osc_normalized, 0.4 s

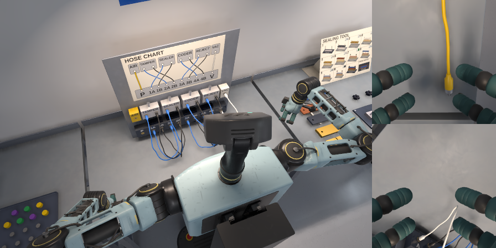R 331 -459 221, 9 11 -99, -76 65 0, 40, tips 19 -28 112, 19 28 113, -19 28 112, -19 -28 112. L 220 442 54, 6 -3 -100, -99 9 -6, 40, tips 19 28 112, 19 -28 112, -19 -28 113, -19 28 113. Base. Camera -186 193 1115, 58 -17 -80, -33 -94 -4

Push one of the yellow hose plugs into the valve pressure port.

[0.000, 0.000, 0.000, 0.000, 0.000, 0.000, 0.29, 0.000, 0.000, 0.000, 0.000, 0.000, 0.000, 0.000, 0.000, 0.000, 0.000, 0.000, 0.000, -0.034, 0.020, -0.005, 0.006, 0.020, 0.039, 0.28, 0.000, 0.000, 0.000, 0.000, 0.000, 0.000, 0.000, 0.000, 0.000, 0.000, 0.000, 0.000, 0.000, 0.000, 0.000]
